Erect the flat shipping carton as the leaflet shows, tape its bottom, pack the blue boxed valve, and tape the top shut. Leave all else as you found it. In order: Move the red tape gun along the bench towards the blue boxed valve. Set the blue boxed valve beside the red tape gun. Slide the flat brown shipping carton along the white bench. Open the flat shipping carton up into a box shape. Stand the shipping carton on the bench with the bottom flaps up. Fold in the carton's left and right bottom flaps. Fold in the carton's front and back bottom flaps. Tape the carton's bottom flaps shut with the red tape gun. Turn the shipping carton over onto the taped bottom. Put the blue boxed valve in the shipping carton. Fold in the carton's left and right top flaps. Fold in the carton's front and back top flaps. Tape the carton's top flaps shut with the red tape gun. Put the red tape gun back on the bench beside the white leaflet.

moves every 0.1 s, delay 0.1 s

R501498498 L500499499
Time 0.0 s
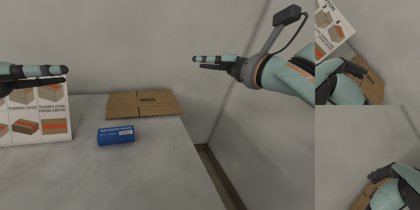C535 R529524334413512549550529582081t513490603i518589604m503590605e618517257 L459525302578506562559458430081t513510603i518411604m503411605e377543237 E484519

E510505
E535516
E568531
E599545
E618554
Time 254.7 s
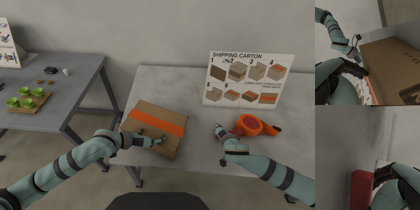C551 R580647326562570534453500588049t513509605i518570605m504570605e617599242 L493627315536556574408507539081t511508602i517416605m503410605e397611253 E500545

Lt506499500
hold
Lt502499500
Lt506499500
Li508511502
Lt506499500
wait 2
R501499501500505500500
R502499501500511500500 Lt505499501i507511502
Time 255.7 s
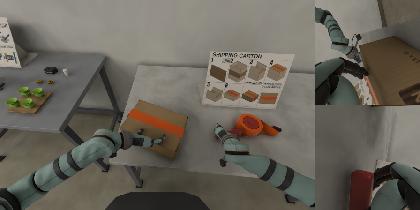C551 R580647326563570533454500589049t513509605i518570605m504570605e617599242 L493627315536556574408507539081t511508602i518416605m503410605e397611253 E500545

R502499502500513500500
R502499502500512500500 Lt506499501
R502499502500512500500 Lt505499500
R502499502500512500500 Lt506499500
R501499501500507500500 Lt505499500
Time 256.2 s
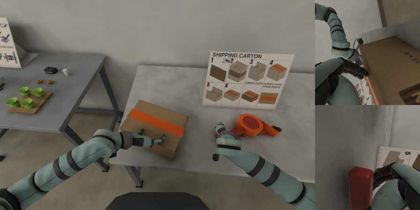C551 R582647326568571517476500597049t513509605i518570605m504570605e609607243 L493627315536556574408507539081t511508603i518416606m503410605e397611253 E500545

R500499500500502499500 Lt502498500
hold
R499498500t500503500i500497500m500497500 Lt506499500
Rt500505500i500495500m500495500 Lt505499500
hold
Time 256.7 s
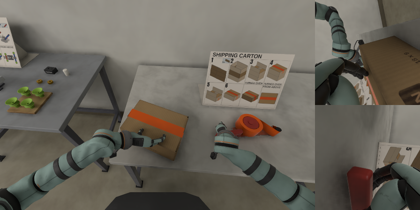C551 R583647326569571514480500598047t513510605i518568605m504569605e607609243 L493627315536556574408507539081t510508602i518416606m503410605e397611253 E500545

Rt500505500i500495500m500495500 Lt506499501
Rt500504500i500495500m500495500 Lt505499501
Rt500504500i500495500m500495500 Lt503498501
Rt499504500i500495500m500495500 Lt506499500
Rt499504500i500495500m500495500
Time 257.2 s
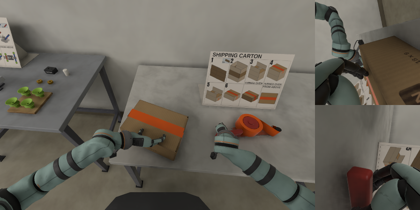C551 R582647326569571515480500598032t513516605i518561605m504561605e607609243 L493627315536556574408507539081t511508603i518416606m503410605e397611253 E500545

Rt500504500i500495500m500495500
Rt500505500i500495500m500495500
Rt500505500i500495500m500495500
Rt500505500i500495500m500495500
Rt500499500i500494500m500495500
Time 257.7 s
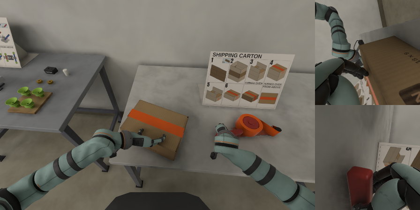C551 R583647326569571515480500598020t513521605i518554606m504554605e607609243 L493627315536556574408507539081t511508602i518416606m503410605e397611253 E500545

Rt500507498i500496498m500498499
Rt502520494i499489496m500495498
Rt503532487i499484492m500493496 Lt504499500
Rt504532486i499481492m500491496 Lt506499501
Rt504532486i499480491m500489495 Lt504499500
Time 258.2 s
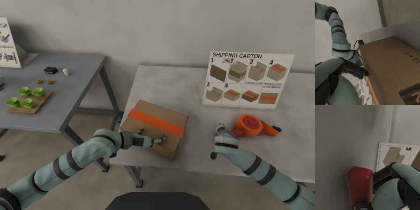C551 R583647326569571515480500598017t513523604i518552605m504552605e607609243 L493627315536556574408507539081t511508602i518416606m503410605e397611253 E500545

hold
Lt506499500
Rm501491496
hold
hold
R504484501e508493502 Lt505499501
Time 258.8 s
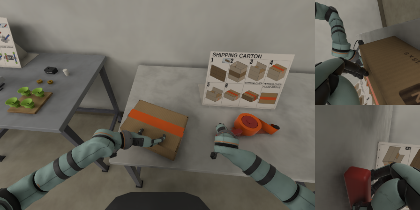C551 R583647326569570515480499598016t514522605i525550604m504551605e607609243 L493627315536556574408507539081t511508602i518416606m503410605e397611253 E500545

R509467502e513488503
R511460503t503533485i491481491e512488503 Lt506499501
R512460503t505533485m499488494e511488503 Lt506499500
R512459503e511488503 Lt505499500
R513458503t511531486i496482492m500484492e510487504 Lt502498500
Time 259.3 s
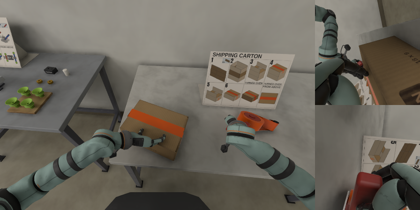C551 R588630327569571514480500598016t507524604i520550605m504556607e612604244 L493627315536556574408507539081t511508603i518416606m503410605e397611253 E500545

R515458504e511486505 Lt506499500
R517458504501500500500t513531486i498482492e512484505 Lt505499500
R520460504500501503500e514481503 Lt506499500
R525462505499501506500m499487494e515478501 Lt505499501
R529465506498500509500
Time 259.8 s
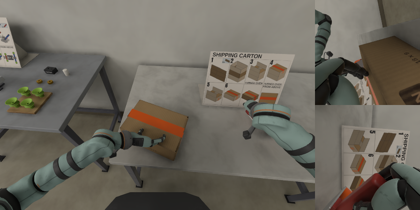C551 R599608329566574514480500598016t515523605i515551605m505551605e619595246 L493627315536556574408507539081t511508602i518416606m503410605e397611253 E500545

R532468506498500511500t503532485i502481492m500491495 Lt506499501
R534472507498501513500 Lt506499500
R535477508497501516500t498530487i502479491 Lt505499500
R533477507497500517500
R529476506497500516500 Lt506499500
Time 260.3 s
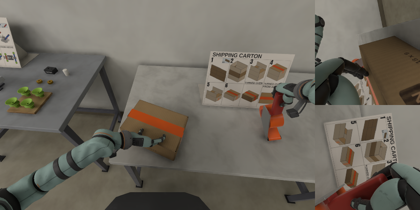C551 R617594333543590509480500598015t519525604i516553605m505551605e627581243 L493627315536556574408507539081t511508602i518417606m503410605e396611253 E500545

R522472505498500514500t497529487e504484507 Lt504499500
R515467503498498513500e504482509 Lt506499500i506510502
R502464499499495511500t495529487i502478491e504481507 Lt502498500
R488464496500492509500 Lt506498501
R475466493501489506500
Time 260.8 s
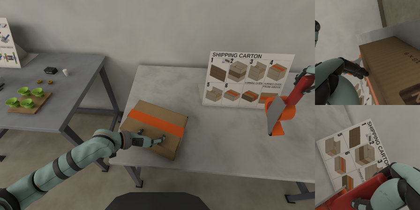C551 R624579334518598507474498597016t518524604i520553606m505552605e629572246 L493627315536557574408507539081t511508602i518416606m503410605e396611253 E500545

R465469491503486505500
R459473489503484505500t504532486i492484492m499487494 Lt506499500
R455475488503483504500e500496504
R453475488504482504500t510532486m499486494
R453476489504482504500
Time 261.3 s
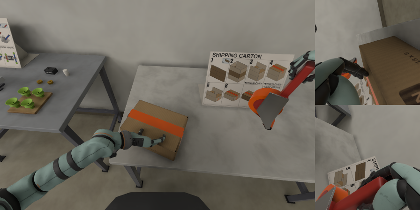C551 R606565330507599514451491587016t507523604i521548605m505554605e630565248 L493627315536556574408507539081t511508602i518416606m503410605e396611253 E500545

R453476488504482504500t512532486m499486494 Li507509502
R452476488503482505500e497494515
R453476488503482505500e495496519
R453476489504482504500i496481491 Li507509501
R452477491504483504500 Li507508501
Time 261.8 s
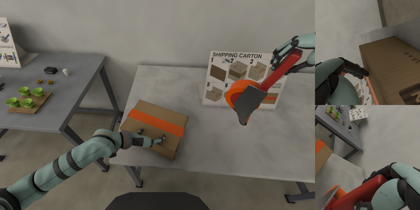C551 R578551323492597521424480562016t513523604i520551605m504553605e629561254 L493627315536556574408507539081t511508602i518416606m503410605e396611253 E500545

R452480493503485504500
R452485499503488504500e487498530
R451489505502491503500i494480490e482500536
R450494512501494502500e477501540
R450498517501497502500e474501539 Li506509502
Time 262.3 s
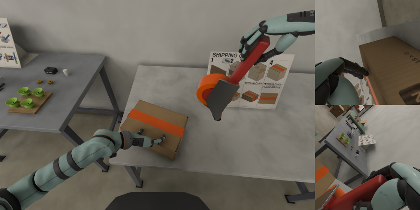C551 R552543323483596523413474542016t514523604i520551605m504552605e623556270 L493627315536556574408507539081t511508602i518416605m503410605e397611253 E500545

R449500520 Li506510502
R449501521i499480491m500490495
R449502521
R449502521502500501500e461505532 Li506511502
R449502521t501532486i496478490m501490495
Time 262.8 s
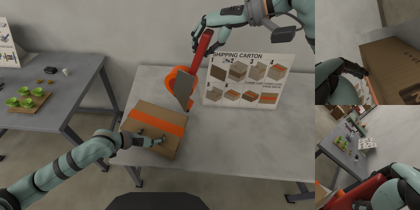C551 R525545334481596522412474540016t516523604i521552605m503551605e606554290 L493627315536556574408507539081t511507602i518416605m503410605e397611253 E500545

R449503520
R449504518
R448504516i499479491
R448505514e456505515
R447506511
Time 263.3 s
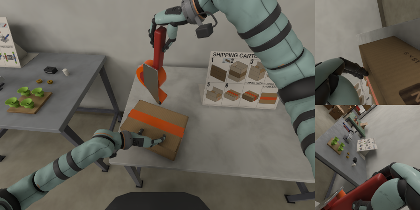C551 R498547344481596522412474540016t516523604i521552606m504552605e584554304 L493627315536556574408507539081t511507602i518416605m503410605e397611253 E500545

R446507508t502531486i493478489
R447508505
R449512503
R451516500t506531486i497480490m500487493 Lt505499500
R453521495
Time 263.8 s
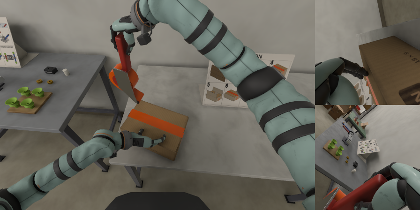C551 R470554348482596522412474540016t512523604i518551605m504553605e560554308 L493627315536556574408507539081t511507602i518416605m503410605e397611253 E500545

R458523492 Lt503499500
R474515494 Lt502499500
Lt506499501
hold
hold
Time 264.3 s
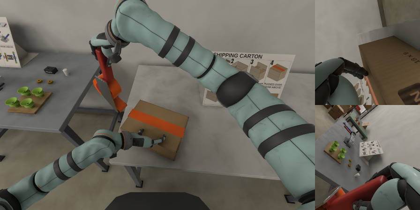C551 R455562346481596523412473540016t515524604i516552605m503552604e547557307 L493627315536556574408507539081t510507602i517415605m503410605e398611252 E500545

R500498499t501531486i500479491m501490496 Li507511502
R499498499500500501500
hold
Ri493478489m500488494 Lt506500500
hold
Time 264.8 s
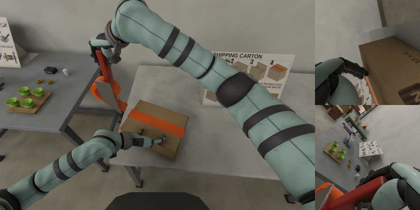C551 R455562346481595523413473540016t510523604i525548605m505554606e547557307 L493627315536556574408507539081t510507603i517416605m503410605e397611253 E500545

Rt508532486i493481490m499486493
Rt510532486i498482491
hold
Li507511502
Ri497479490
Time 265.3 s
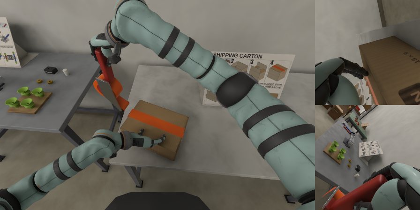C551 R455562346481595523413473540017t513523604i520551605m503552605e547557307 L493627315536556574408507539081t511507603i517416605m503410605e397611253 E500545

hold
hold
hold
hold
hold
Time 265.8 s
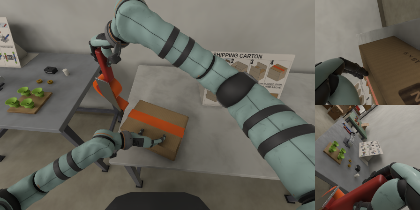C551 R455562346481595523413473540016t513523604i520551605m503552605e547557307 L493627315536556574408507539081t511507603i517416605m503410605e397611253 E500545

hold
hold
hold
hold
hold
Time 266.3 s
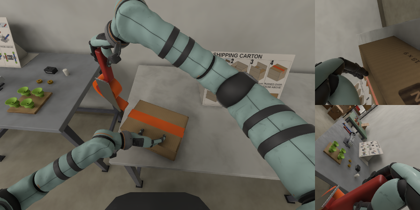C551 R455562346481595523413473540016t513523604i520551605m503552605e547557307 L493627315536556574408507539081t511507603i517416605m503410605e397611253 E500545

hold
hold
hold
Rt505532486i496478489
hold
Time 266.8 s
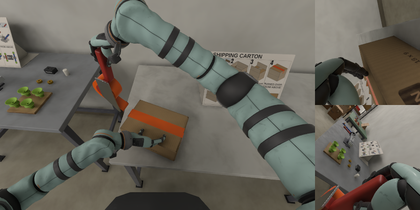C551 R455562346481595523413473540016t513523604i520551605m503552605e547557307 L493627315536556574408507539081t511507603i517416605m503410605e397611253 E500545

hold
Ri498479490
hold
hold
Rt503532486i500480492m501490495
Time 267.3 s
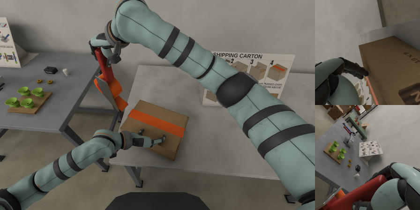C551 R455562346481595523413473540016t515523604i516552605m503550604e547557307 L493627315536556574408507539081t511507603i517416605m503410605e397611253 E500545

hold
R502507500498499500500
R504522502495499499500t500532486i500479491
R504528503494499497500
R504524502494499494500
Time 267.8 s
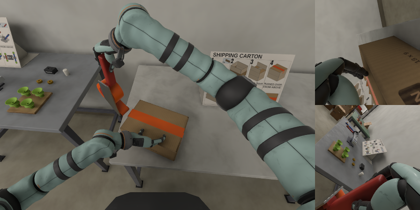C551 R456569347482597518412476541016t516523604i516552606m504550604e547560307 L493627315536556574408507539081t511507603i517416605m503410605e397611253 E500545

R505517500494499492500
R505511499494500491500t500532486i502480491m501491496
R505506498494500489500
R505502498493500487500 Li508511502
R505499498493500487500t499532486i503482493m500493497
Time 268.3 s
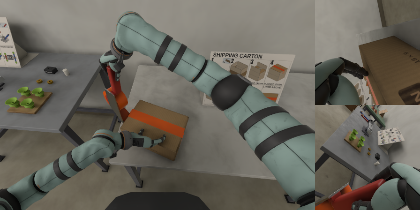C551 R459578347499600505409497541015t516522605i514551605m504549604e544559307 L493627315536556574408507539081t511507603i517416605m503410605e397611252 E500545

R506498497494500486500
R505498497496500489500 Lt506500500
Rt498531486i502479491m500490496
hold
hold
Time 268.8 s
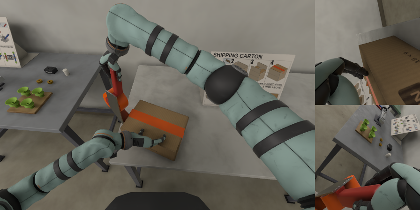C551 R461578345514599499410513541017t514524604i516554606m504553605e539552306 L493627315536556575408507539081t511506603i518415605m503410605e398611252 E500545

Ri500476490m501488495
R502498500499500497500
hold
R502498499
hold
Rt498530487 Li507512502
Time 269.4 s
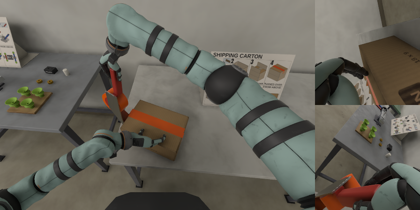C551 R461578345514599499410513541017t514524604i516554606m505553605e539552306 L493627315536556575408507539081t511506603i518415605m503410605e398611252 E500545

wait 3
R504498505
R507498510499500496500
hold
R503498501
hold
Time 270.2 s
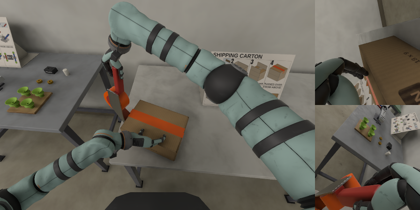C551 R462578348515599498410514541017t514524604i516554606m505554605e538551306 L493627314536556574408507539081t511506603i518415605m503410605e398611252 E500545

hold
hold
Rt497529487
hold
Li507511502
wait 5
R507490499500500499500
R511482499501500501500
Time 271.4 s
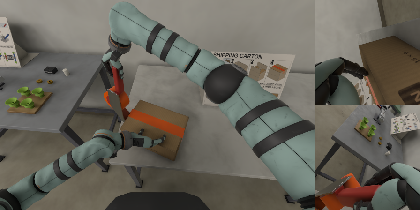C551 R462578348515599498410514541017t513524604i516554606m505554605e538551306 L493627315536556575408507539081t511506603i518415605m503410605e398611252 E500545

R514481497501500503500
R514484495502500505500
R514487493503500506500
R514488491503500506500
R514490490503500506500
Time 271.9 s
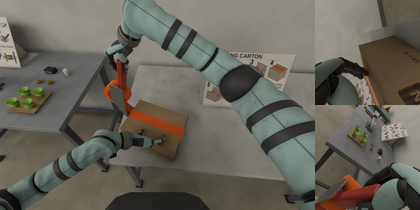C551 R468570347503600504409501541017t510524604i516553605m505554605e549553308 L493627315536556574408507539081t511506603i518415605m503410605e397611252 E500545

R513492490502500506500
R512494491502500505500t503530487i500479490m499487494
R512496492502500504500
R512497492501500504500
R513498491501500504500t506530487i493484493e514512497
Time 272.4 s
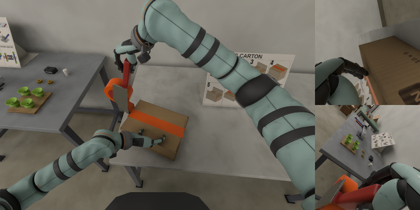C551 R474567342490599510410486541016t508524604i523550605m505554605e561560308 L493627315536556574408507539081t511506603i518415605m503410605e397611252 E500545

R514498491501500503500
R514499492501500503500t510530487m499485493 Li506511502
R514499492501500503500i498481492m499486494
R515500492501500503500
R516500492502500503500t510531487
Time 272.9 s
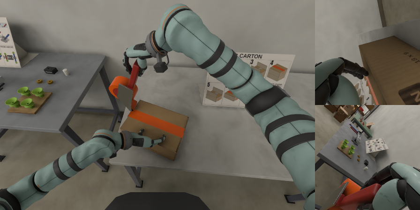C551 R481567338480597514412476541017t507523604i517551605m504553604e571567305 L493627315536556574408507539081t511507603i518416605m503410605e397611253 E500545

R516501492501500502500
R510501495500500501500
hold
Rt509532486m501489495
Lt505499500
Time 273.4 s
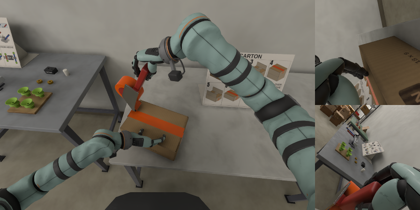C551 R487567335476596517413471540017t509523604i517552605m503552604e577571303 L493627315536556574408507539081t511507603i518416606m503410605e397611253 E500545

hold
Lt506500500
hold
hold
hold
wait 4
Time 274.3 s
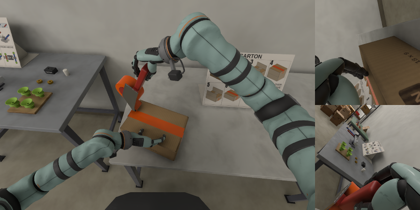C551 R487567335476596516413471540017t511523605i517552605m504552604e577570303 L493627315536556574408507539081t511507603i518416606m503410605e397611253 E500545

R500496500
R500493499t508532485m500490496
R498494495
R496496489i499479490
R495498487
R494500487t503531486i498477489
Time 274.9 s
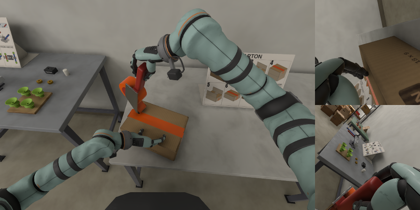C551 R486565333476596516413472540016t515524604i519553606m504551604e577569303 L493627315536556574408507539081t511507603i518416606m503410605e397611253 E500545

R494500487 Lt503499500
R496500487 Lt506499500
R502502490499499500500t508531486 Lt505499500
R507504494 Lt506499500
R505504498e503507497
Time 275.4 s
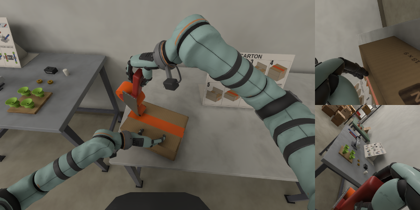C551 R484566326477596516412472540016t512524604i517552605m504552605e578568303 L493627315536556574408507539081t510507602i517416605m503410605e397611253 E500545

R501502500e499506499 Lt505499501
Lt506499501
Rt503531486i500478490m500492497 Lt506499500
Lt504499500i507511502
Lt506499500
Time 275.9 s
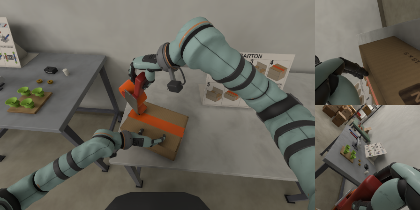C551 R486567325476596516412472539016t516523604i517552605m504551604e578570303 L493627315536556574408507539081t511507603i517416606m503410605e397611253 E500545

Lt503499500
Rt501531486 Lt506499500
hold
hold
hold
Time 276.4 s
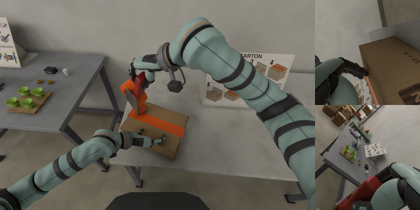C551 R486567325476596516412472539016t515523604i514552605m503550604e578570303 L493627315536556574408507539081t510507602i518416606m503410605e397611253 E500545

hold
Rt501531487m500493498 Lt505499500
R502501499 Lt506499500
R512502495501500502500 Lt505499500
R523504490501500504500 Lt504499501
R532504486501500504500t502532486 Lt506500501
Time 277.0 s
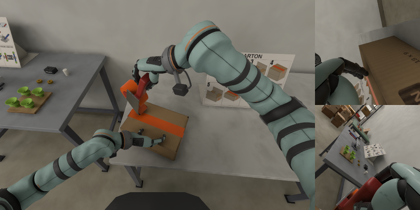C551 R488567324475595516413470539016t513523604i514552605m503551604e581571301 L493627315536556574408507539081t510507602i518416605m503410605e397611253 E500545

R536503484501500503500 Lt505499501
R538503482501500502500e536511475 Lt506499500
R539503482500500502500e536511471 Lt504499500
R538503483500500502500e536507468 Lt506499500
R537502483500500501500e534505466
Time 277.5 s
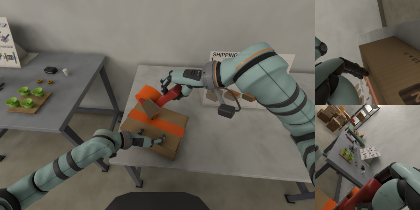C551 R509569314467593520416462538016t510523604i514552605m502552605e600579288 L493627315536556574408507539081t511507602i517416606m503410605e397611253 E500545

R536502484500500501500 Lt505499500
R534502484500500501500 Lt506499500
R534502484500500501500
R534502485500500501500e522506458
R534502485500500501500e517508458
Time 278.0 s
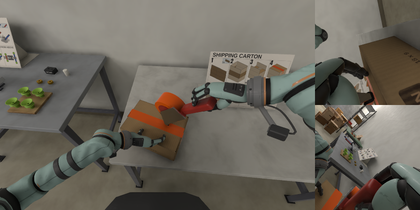C551 R529571306464591522417458538016t510523604i514552605m502552605e618582267 L493627315536556574408507539081t511507602i518416606m503410605e397610253 E500545

R533502485500500501500e514507456 Lt503499501
R533502485500500501500e511507456
R532502485500499502500e505511457 Lt506499501
R522503490502499506500 Lt505499500
R512503495504500510500 Lt506499500
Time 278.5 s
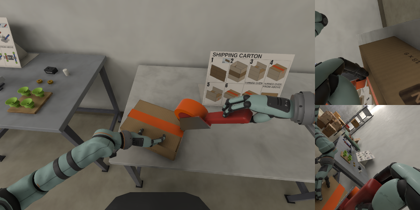C551 R547572297459588523419453536016t510523604i514552605m502552605e624588242 L493627315536556574408507539081t511508603i518417606m503410605e396611253 E500545

R508503497505500513500t505530487i503477489m501490495
R507502497507500514500
R508502497507501514500 Lt505499500
R508502497506501514500t508532487i501480491 Lt506499501
R507503496506500514500 Lt502498500
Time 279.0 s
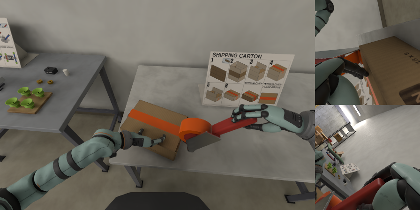C551 R551574296441574532432433531017t507523604i516551605m503553606e612606227 L493627315536556574408507539081t511508602i518417606m503410605e396610253 E500545

R507503496506500514500 Lt506499501
R504501498504500509500 Lt506499500
Lt505499501
Lt506499500
hold
